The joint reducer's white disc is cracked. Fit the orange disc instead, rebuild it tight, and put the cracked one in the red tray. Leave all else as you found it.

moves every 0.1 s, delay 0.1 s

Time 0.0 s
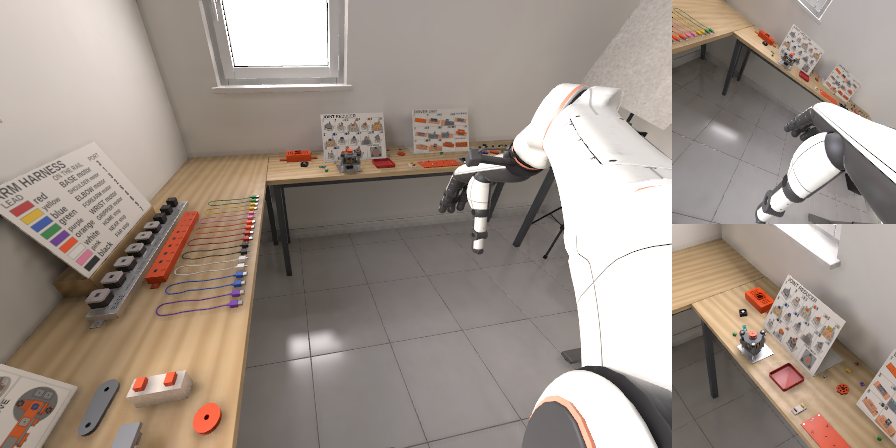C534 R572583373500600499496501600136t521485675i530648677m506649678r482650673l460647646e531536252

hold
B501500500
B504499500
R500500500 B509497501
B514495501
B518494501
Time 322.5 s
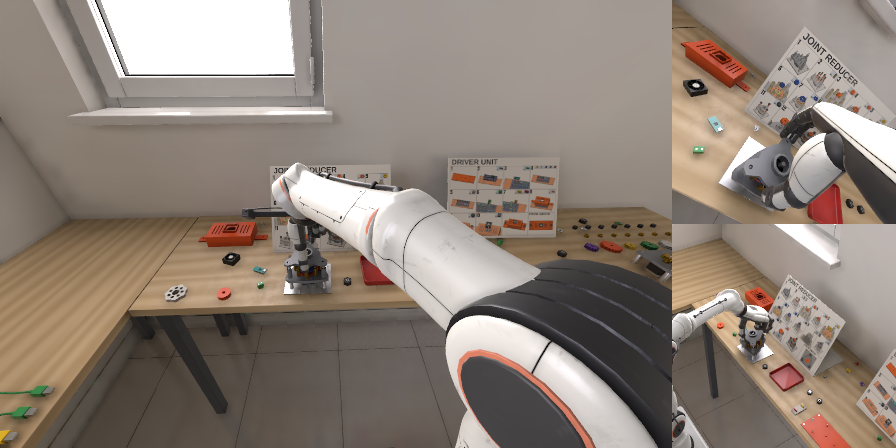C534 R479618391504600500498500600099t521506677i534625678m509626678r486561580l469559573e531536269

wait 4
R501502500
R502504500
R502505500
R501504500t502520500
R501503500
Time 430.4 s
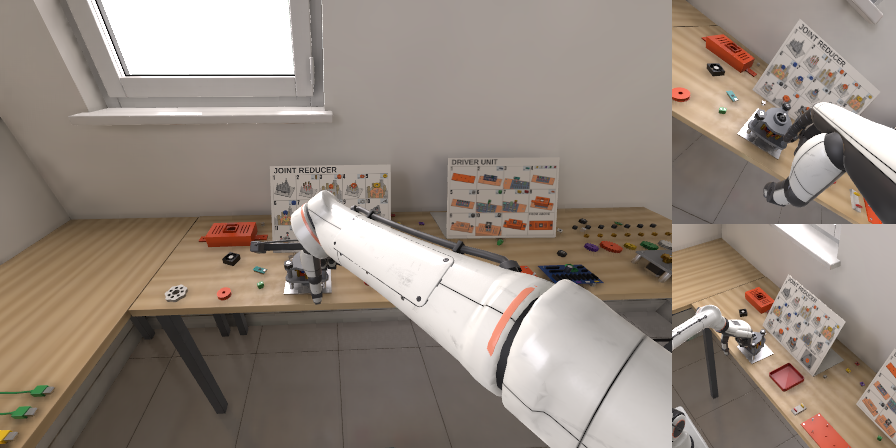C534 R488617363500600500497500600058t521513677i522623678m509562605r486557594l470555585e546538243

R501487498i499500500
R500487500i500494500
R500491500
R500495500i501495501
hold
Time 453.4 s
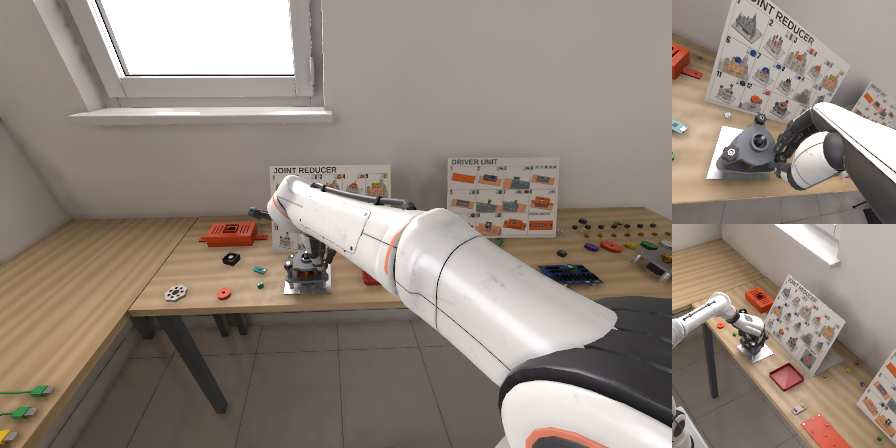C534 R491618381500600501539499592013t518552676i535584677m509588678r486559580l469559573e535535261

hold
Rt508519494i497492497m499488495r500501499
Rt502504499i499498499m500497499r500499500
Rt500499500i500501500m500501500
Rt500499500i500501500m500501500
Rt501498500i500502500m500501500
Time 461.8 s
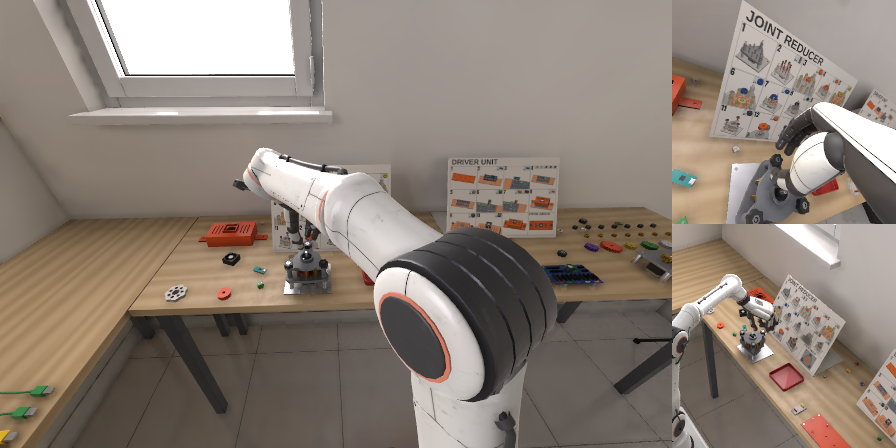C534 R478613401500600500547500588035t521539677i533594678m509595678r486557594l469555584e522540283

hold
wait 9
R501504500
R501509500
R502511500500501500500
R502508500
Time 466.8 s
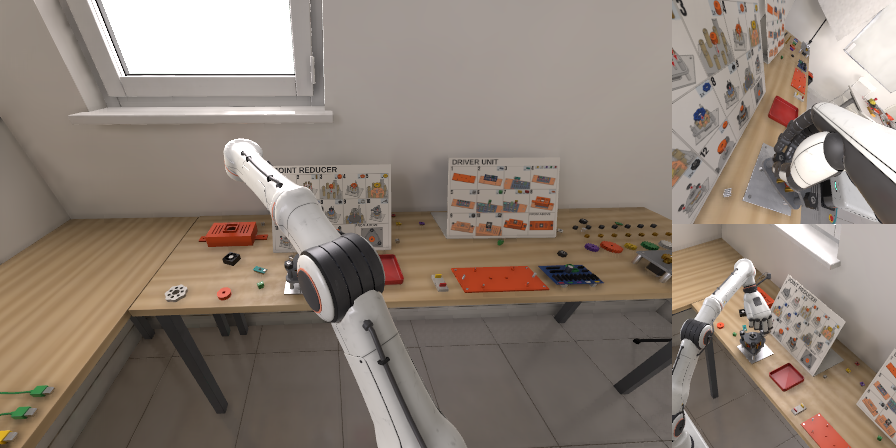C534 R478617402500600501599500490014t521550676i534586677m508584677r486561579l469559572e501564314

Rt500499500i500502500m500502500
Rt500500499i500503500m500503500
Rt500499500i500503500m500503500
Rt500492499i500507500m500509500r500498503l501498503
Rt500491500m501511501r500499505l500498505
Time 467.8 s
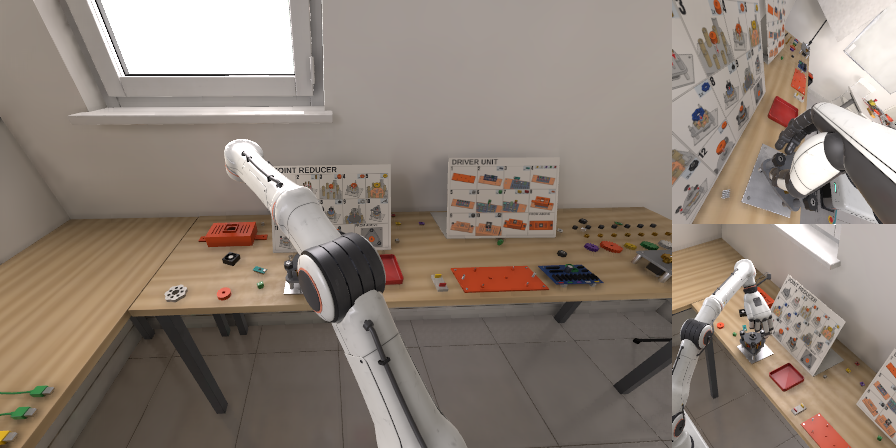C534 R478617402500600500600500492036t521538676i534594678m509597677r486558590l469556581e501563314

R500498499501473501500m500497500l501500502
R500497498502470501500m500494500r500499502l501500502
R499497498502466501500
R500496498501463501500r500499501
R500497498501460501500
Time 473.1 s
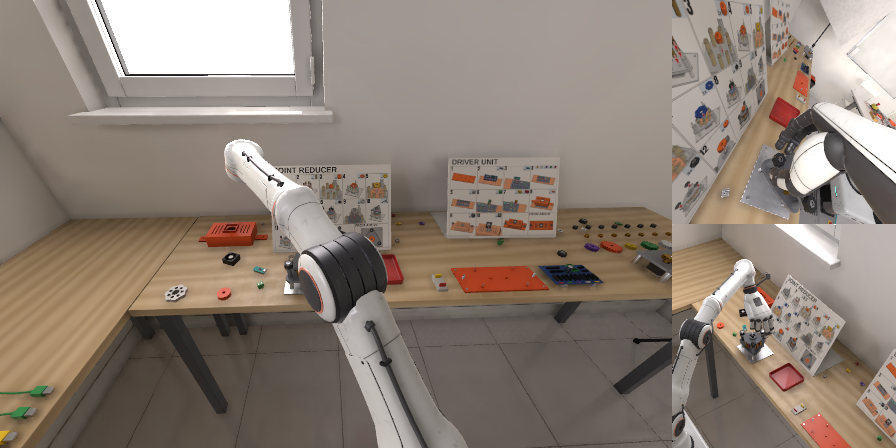C534 R478618402501600499600499498036t521538677i534594678m509598678r486558591l469556583e502561312

R500498498502471501500m500496500r500499502
R500497498502466501500
R500497498501463501500m500497500
R500496498501460501500
R501497498502459501500
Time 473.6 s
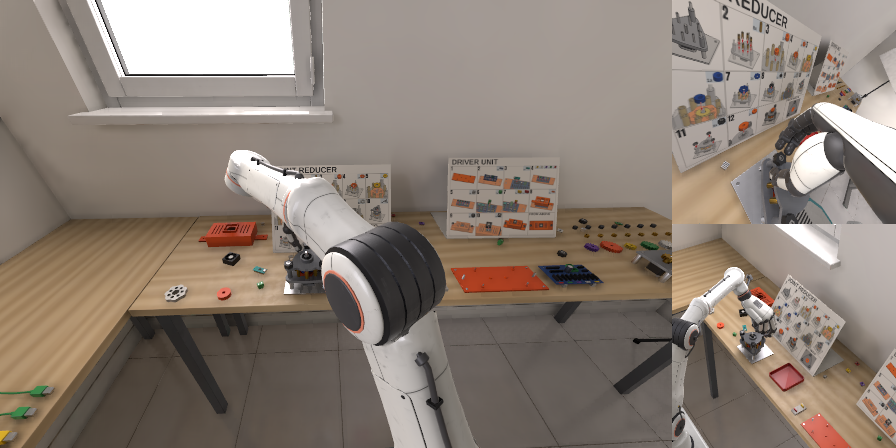C534 R478618402501600499583500555035t523538677i534594678m509595678r486558593l470555585e512547295

R502497497502465501500
R503497497502481501500t489500500
R504497497t485499500
R504499497t483497500
hold
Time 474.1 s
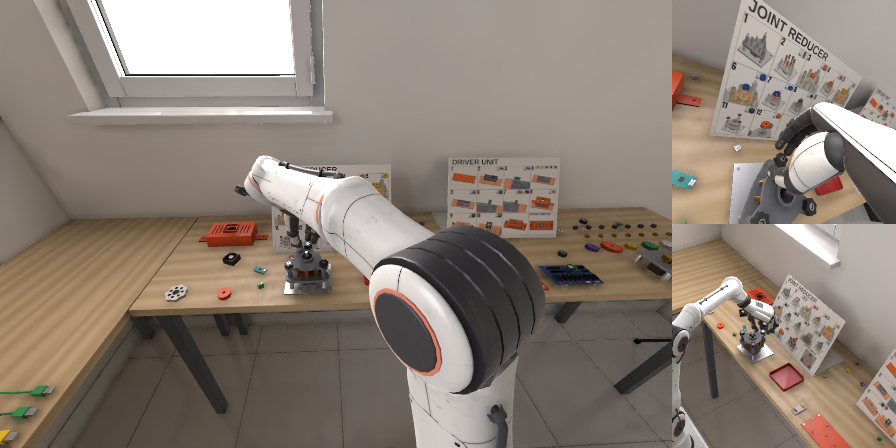C534 R478617402500600500548500588032t523540677i534594678m509594678r486558593l470555585e521540284

Rt500504500i500494500m500495500
Rt502505500m500494500
Rt503505500i500494500m500494500
Rt503505500i500494500m500494500
Rt502505500i500498500m500494500
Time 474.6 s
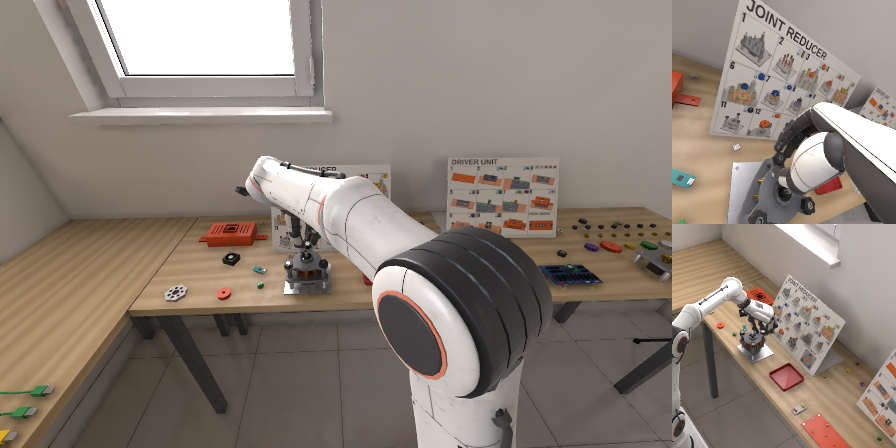C534 R478617401500600500548500588024t519543677i534589678m509589678r486558593l470555585e521540283

Rm500499499
Rt500505500i499500499
Rt501502499i499496499m499496498
Rt502513496i498490497m499489497r500500498l500501497
Rt503523491i498484495m499484494r500500496l501500496
R500500499500507500500t503529489i497483494m499483493r500500496l501501496
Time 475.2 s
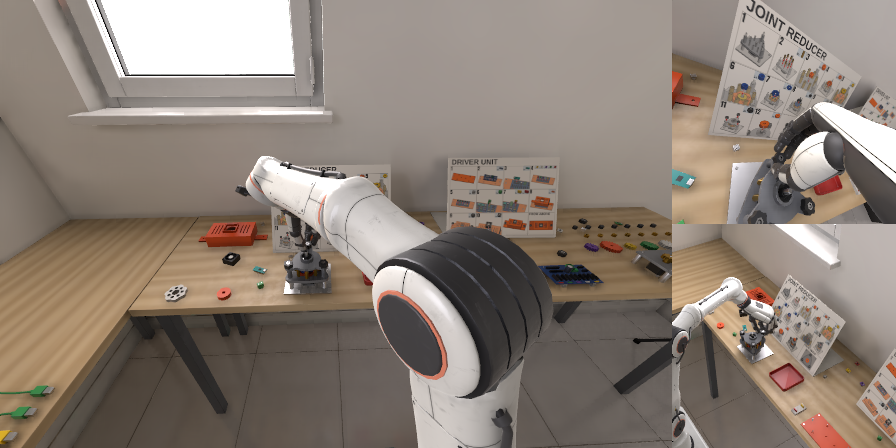C534 R478617401500600500548500588016t521548676i534587678m509586678r486558593l470555584e521540283

R500500499500524500500r500500496l501501496
R500500499499538500500r500500496l501501496
R500500500499542500500r500501496
R500500500499541500500r500501496l500501497
R501500500499537500500r500501496l500501497
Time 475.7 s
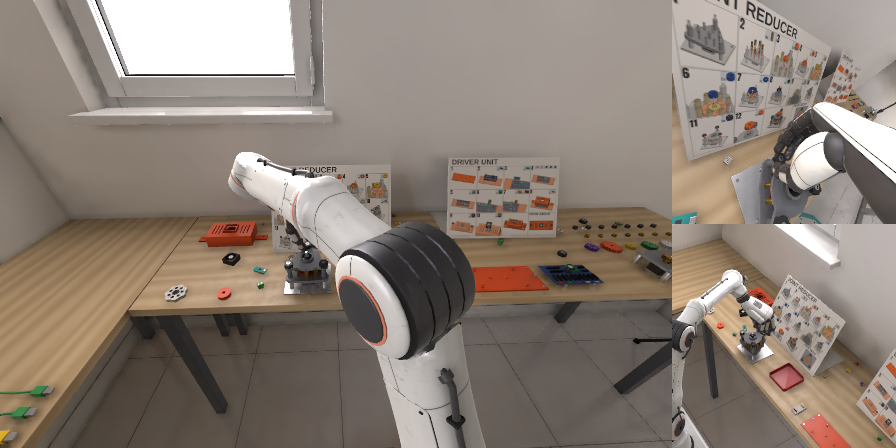C534 R478617402499600501583500555014t521549676i534585678m508584678r486558586l470557578e512546294

R501500500498532500500
R502500499498528499500t503529489m500486494r499501496l500501497
R502500499499527499500
R502501499499520500500
R502501499499509501500r500502499l500501499
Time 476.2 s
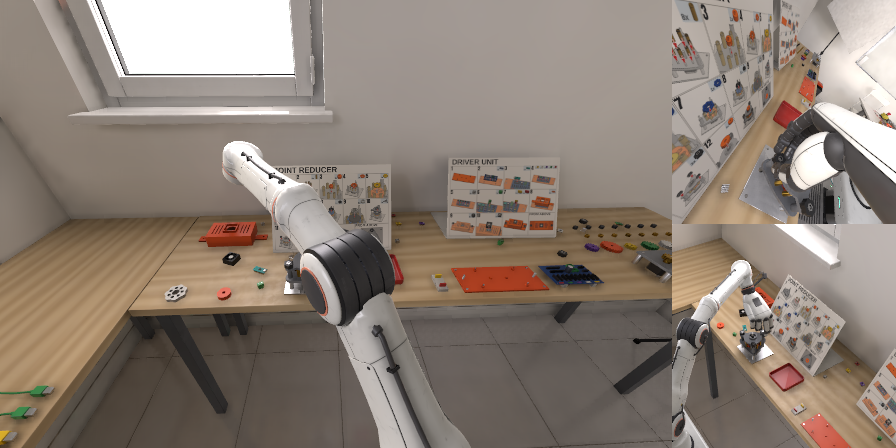C534 R478617402501600501600499497014t521549676i534585678m509583678r486559581l469558573e502561311

hold
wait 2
Rt501521493i498490497m499490496
Rt500506498i500497499m500497499
Rt500499500i500501500m500501500
Rt500499500i500502500m500502500
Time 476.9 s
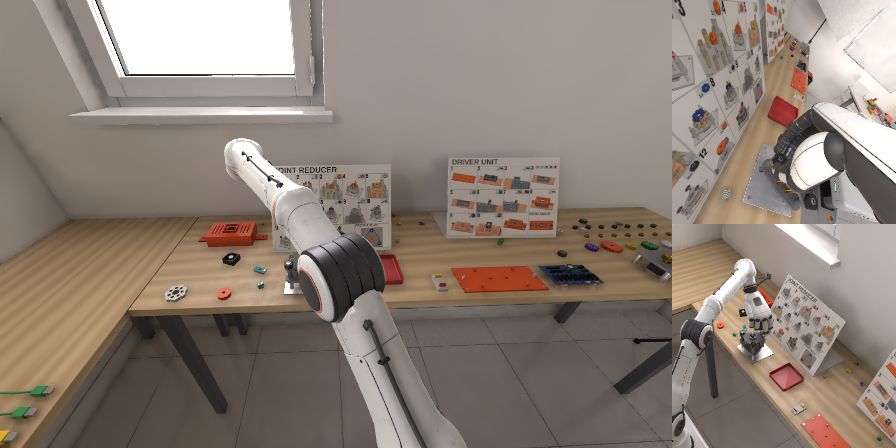C534 R478617402500600500599500490015t521548676i534584678m509583678r486560580l469559572e501564314

Rt500499500i500502500m500503500
Rt500499500i500503500m500503501
Rt500495500i500506500m500509501r500499502l500499502
Rt500492500i500507500m500512501l501497504
Rt500494500m500513501r500498509l501497508
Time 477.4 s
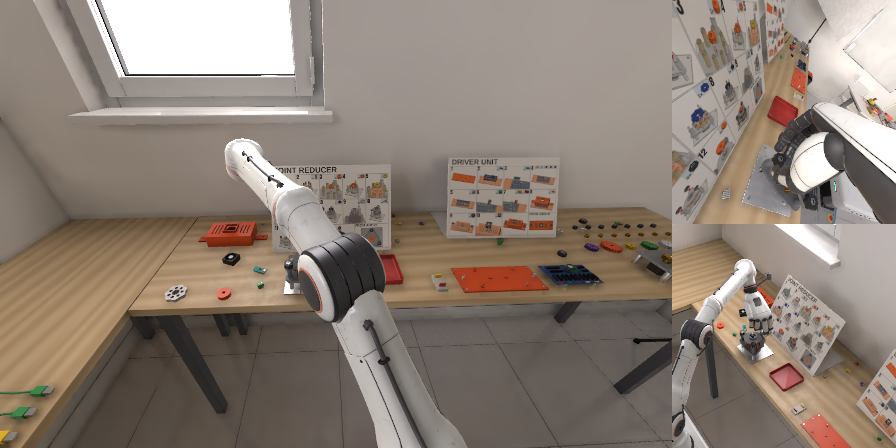C534 R478617402500600500599500489025t521543676i534590678m509587677r486560581l468559574e501564314

Rt500498500m500511501r500498506l501499505
R501500499500498500500r500499504l501500503
R501499499500488500500r500500503l501500502
R501499499500477500500r500500503
R500498499501474501500m501499501r500500503l500500502
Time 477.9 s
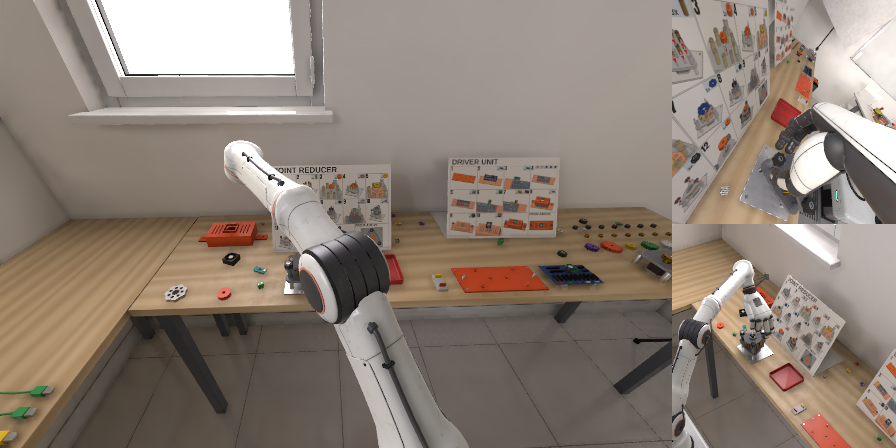C534 R478618402501600499600499502037t521539676i534594678m509600678r486558589l470556581e502561312

R500497499501471501500m500495500r500500503l500500503
R500497498501467501500m500494500r500500503
R500497498502463501500
R500497498502460501500r500499502l501499501
R501497498502458501500r500499501
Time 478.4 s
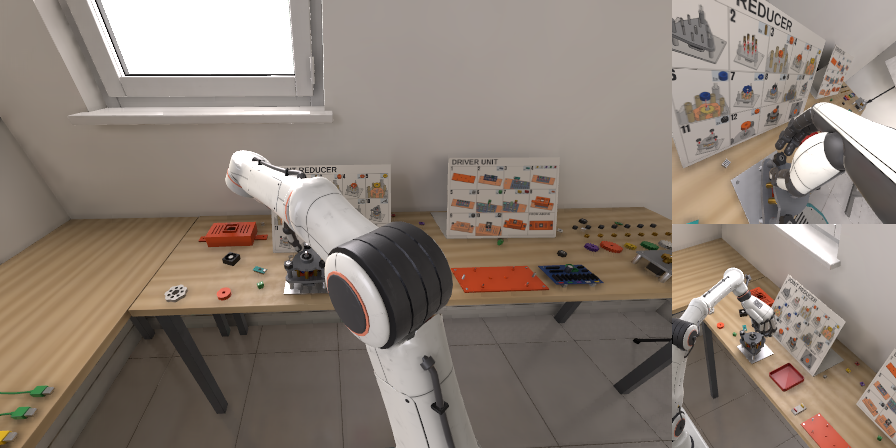C534 R478618402501600499580500560034t524538677i534594678m509594678r486558593l469556584e511547296

R503497497502464501500
R504497496501479501500t491500500
R504497497501493501500t486499500
Rt488498500
hold
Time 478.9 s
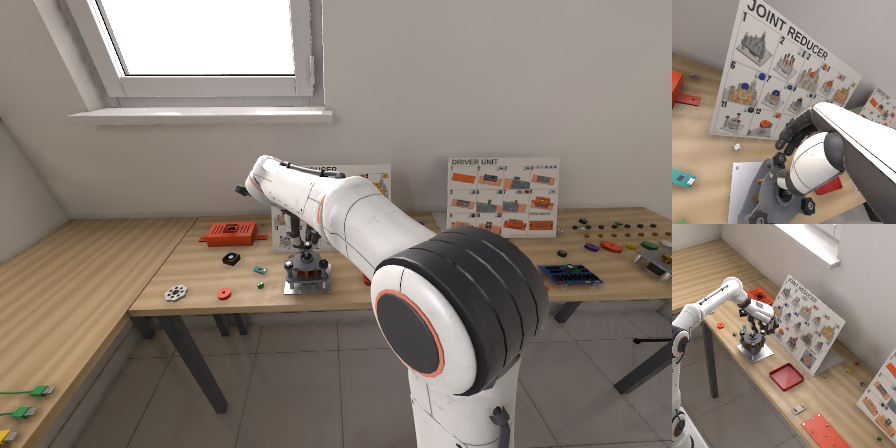C534 R478617401500600500548500588033t520539676i534594678m509594678r486557594l470555585e521540284

Rt501504500i500497500m500496500
Rt502505500i500496500m500495500
Rt503505500i500496500m500495500
Rt502504500i500495500m500495500
Rt501504500i500495500m500495500
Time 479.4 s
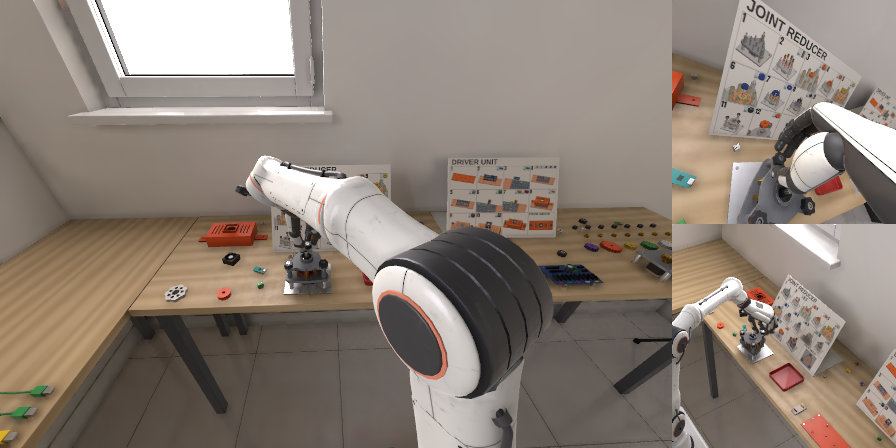C534 R478617401500600500548500588024t520544676i534590678m509589678r486557594l470555585e521540283

Rt501504500i500495500m500494500
Rt500504500i500501500m500500499
Rt501500500i499498500m500498499
Rt501512497i498493498m500492497r500501498l500501498
Rt502522493i498486496m499486495r500500496l501500496
R501500499500506500500t503529489i497484494m499483493r500500496l501500496
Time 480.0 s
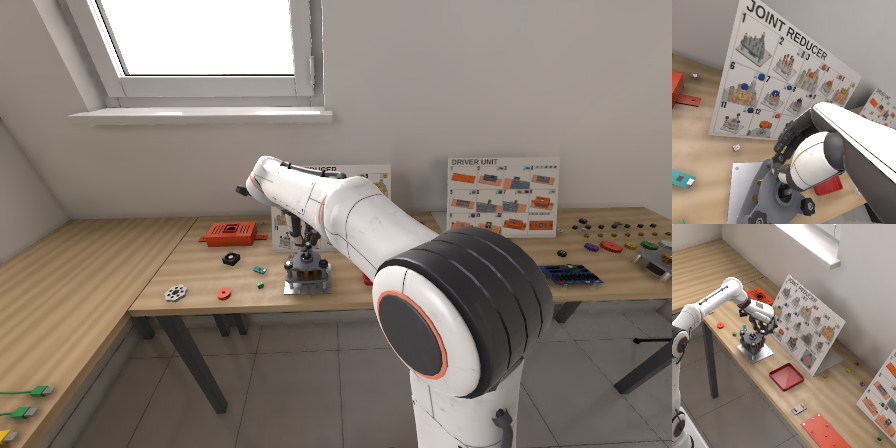C534 R478617402500600500548500588016t521548676i534586678m509586678r486557593l470556584e521540283

R500500499500523500500m499485493r500500496l501501496
R500500499499537500500t503526490i497486495r500500496l501501496
R500500500499541500500t503528489i497484495m499484493r500500496
R501500500499540499500r499501496l500501497
R501500500499537499500r499501496l500501497
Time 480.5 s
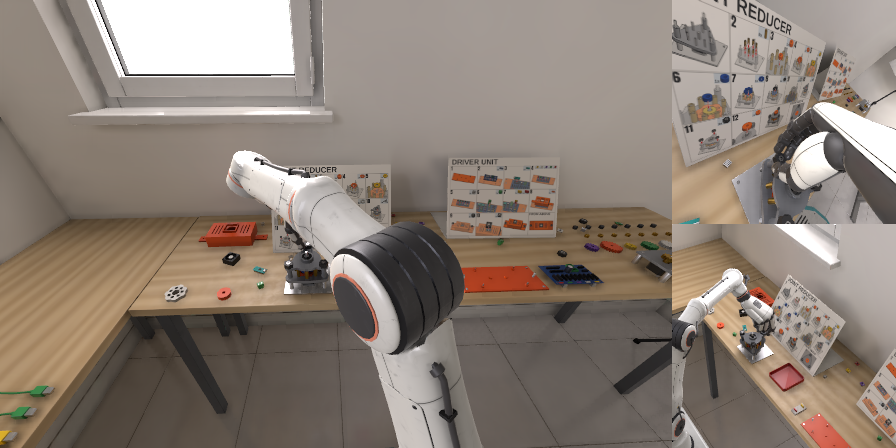C534 R478617402499600501587500550014t521549676i534585678m508584678r486557586l471557577e513546294

R502501499498533500500r500501496l500501497
R502501499498529500500t502529489r500501496l500501497
R503500499498527500500
R502501499499521500500
R502501499499510500500m500487494r499502499l500501499
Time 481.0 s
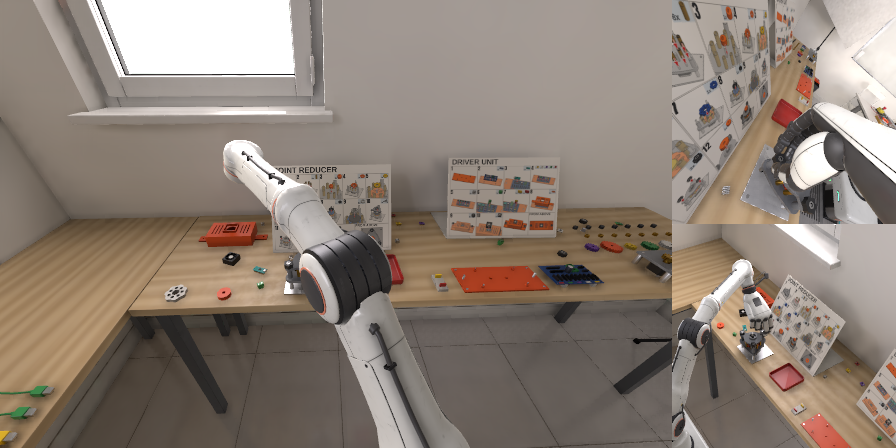C534 R478617402500600501600500494014t522549676i534584678m508583678r486558581l469558573e502560311

hold
hold
Rr500502499
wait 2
Rt500515495i499493497m500493497r499500500
Rt500501500i500499500m500499500r500499500
Rt500499500i500501500m500501500
Rt500499500i500502500m500502500
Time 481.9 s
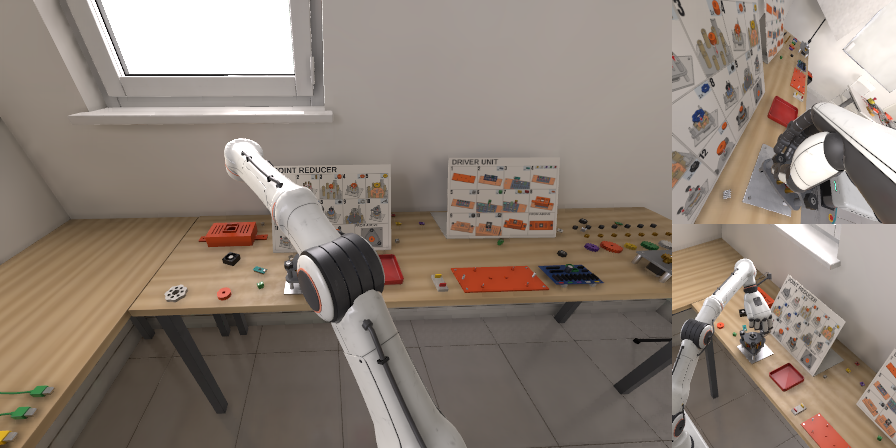C534 R478617402500600500599500489016t522547677i534585678m509583678r486560580l469559572e500564314

Rt500499500i499502500m500503500
Rt500498500i499503500m500503500
Rt500492500i500509500m500511501r500500504l501498504
Rt500492500i500508500m500513501r500498505l500498504
Rt500495500i500505500m500513501r500496507l501497508
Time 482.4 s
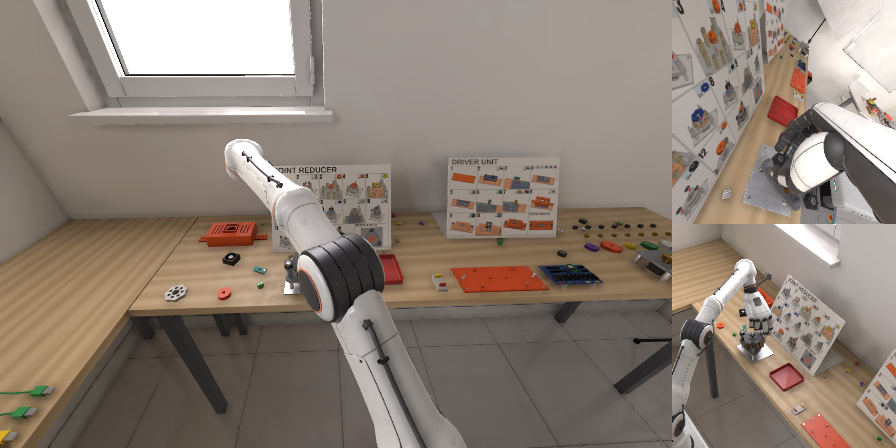C534 R478617402500600500599500489028t522541677i534592678m508589677r486560582l469558574e501564314

Rt500499500m501509501r500498508l500499505
R501499499500494500500t500501500i500499500l500500505
R501499499500483500500r500501505l500500502
R501499499501475501500m500502502r500500503l501500502
R500498499501473501500m500496500r500500503l501500502
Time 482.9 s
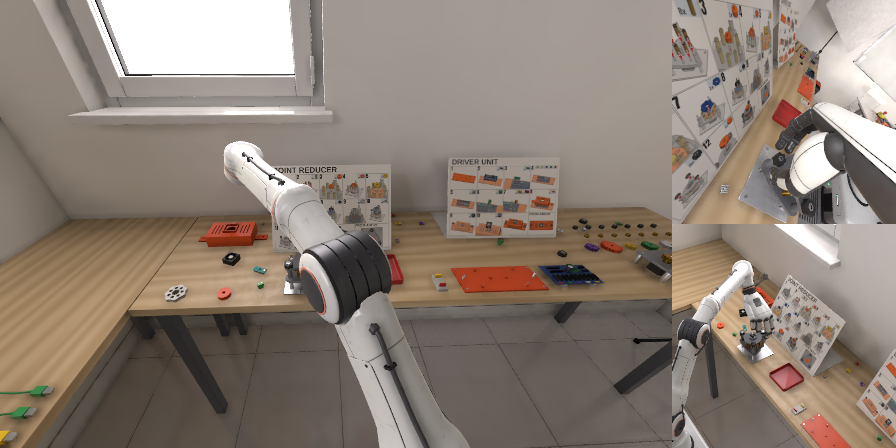C534 R478618402501600499600499506037t522538677i533594678m509600678r486557592l469556582e502560311

R500497498501469501500m500495500l501500502
R500497498502465501500l500499502
R500496498502462501500m500498500
R500496498502459501500l500499501
R502497498502458501500
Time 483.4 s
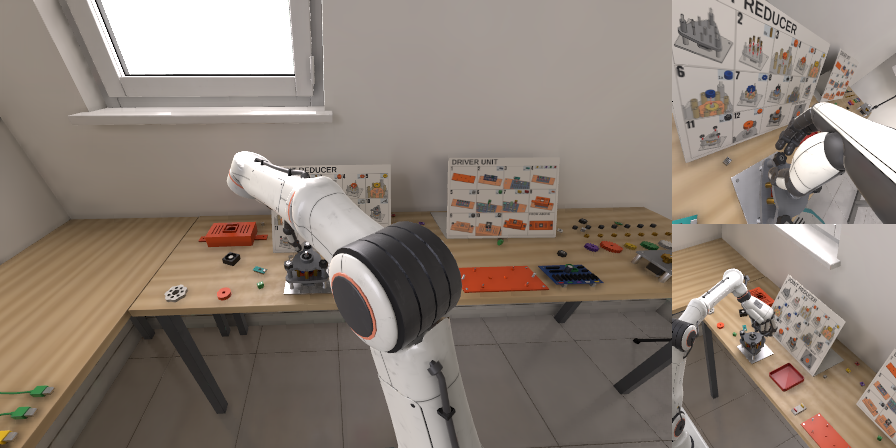C534 R478618402500600499576500565035t525538677i533594678m509595678r486557594l469555585e512546294

R503497497502469501500t493501500
R504497497501486501500t488500500
Rt485499500
R504499497t482497499
Rt492500499i500499500m500499500
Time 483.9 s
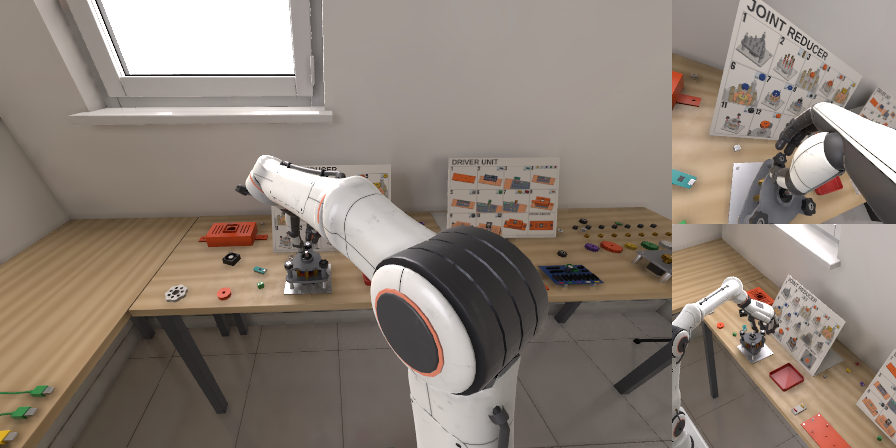C534 R478617401500600500548501588033t520540677i533594678m509595678r486557594l469555585e521540284

Rt501505500i500495500m500495500
Rt503504501i500495500m500495500
Ri500495500m500495500
Rt503505500i500494500m500495500
Rt502506500i500499500m500494500
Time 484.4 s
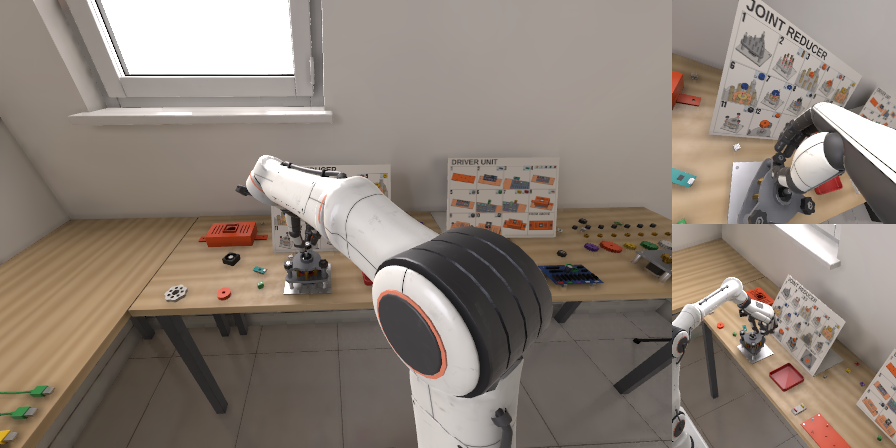C534 R478617401500600500548501588025t520543677i534589678m509589678r486557594l469555585e521540283

Rt501506500m500499500
Rt500505500
Rt500506500
R501500500500512500500t501508498i499494499m499493498r500500499l501500499
R501501500500530500500t502518493i498488496m499487495r500500496l501501497
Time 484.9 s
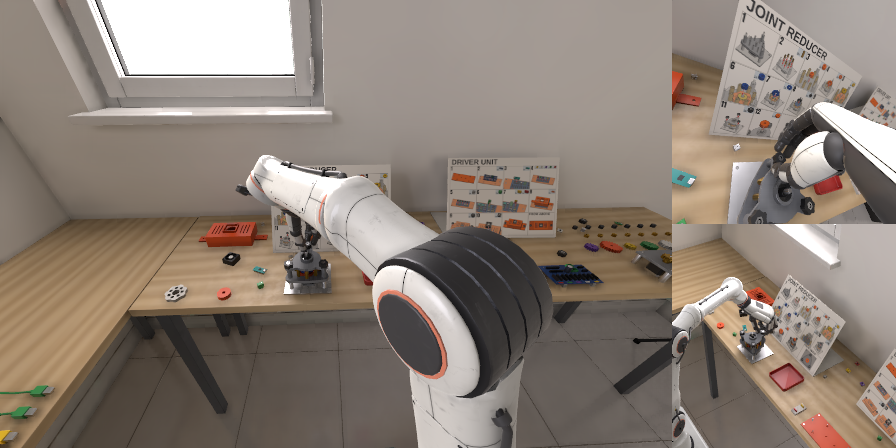C534 R478617401499600500550501587019t521549678i534589679m509588679r486557594l469555585e521540283

R500501500500541499500t504529488i498483494m499483493l501501496
R500501500499542499500t504530488r500500496l501501496
R500500501499540499500t504530488r500500496l501501496
R500500501499528499500r500500496
R501500500499511500500r500500496l500501497
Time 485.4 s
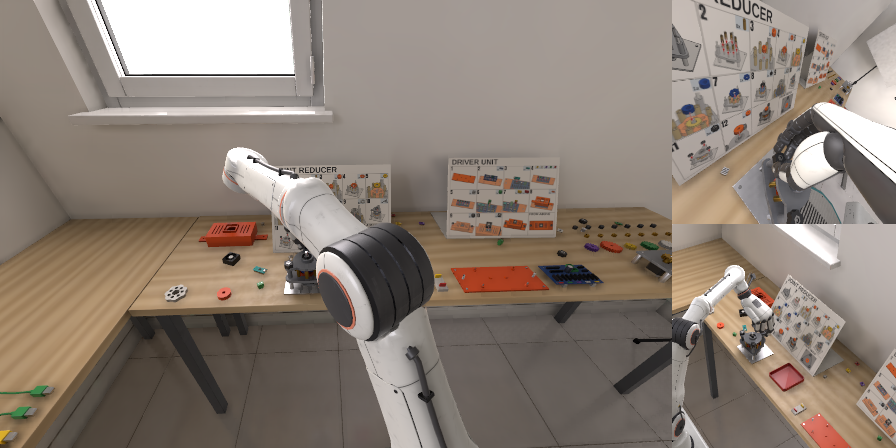C534 R478617401500600501594500533013t521550676i535586678m509584677r486557588l470557579e509549299

Rr500501496l500501497
hold
R501500500500500500500r499501496l500501497
hold
Ri496485495r499501497l500501497
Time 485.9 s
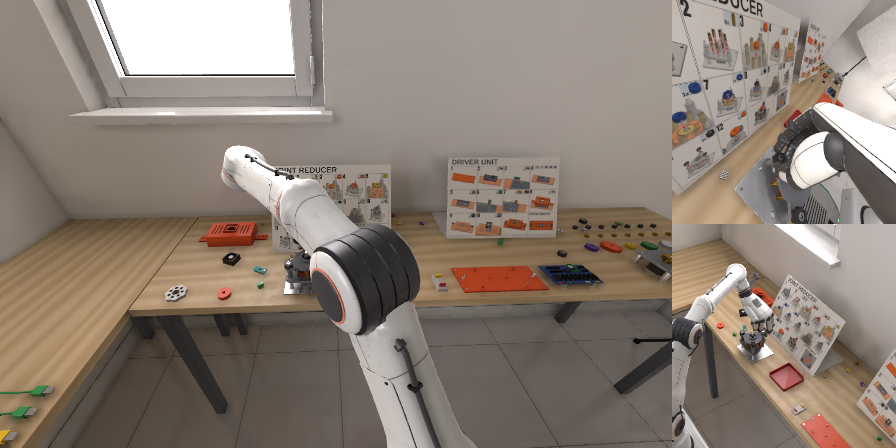C534 R478617402500600500596500528013t521550676i535586678m509583677r486558582l470558575e507552303

hold
Rt503527490i497486495m500489495r500501499l500501499
Rt501512496i499493498m500495498
Rt500499500i501500500m500501500r500499501l500499501
Rt500499500i500501500r500499501
R501500500500500500500t500499500i500502500m500502500
Rt500499500i500502500m500502500l501500500
Rt500497500i500504500m500504500
Rt500491500i500508500m500510501r500500505l501499502
